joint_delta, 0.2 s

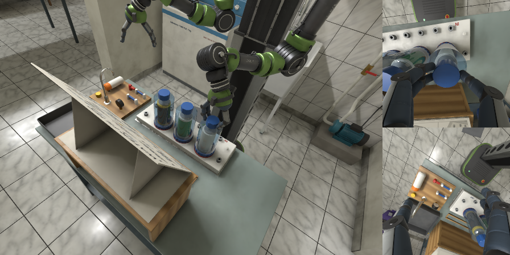R joints 36 -19 134 -11 -76 -165, 319 -420 305, 0 0 -100, -61 79 0, 126, tips 0 -75 145, 12 74 146, -12 74 146. L joints -30 1 102 -41 -112 -85, 433 97 232, 0 0 -100, 19 98 0, 44, tips 0 32 146, 12 -29 147, -12 -29 147. Torso joints 844. Base. Camera 907 275 750, -57 -32 -76, -60 79 12

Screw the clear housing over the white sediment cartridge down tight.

Rt500500500i500500500m500500500 L498499500500505494498t500500499i500501500m500505500 B500500500
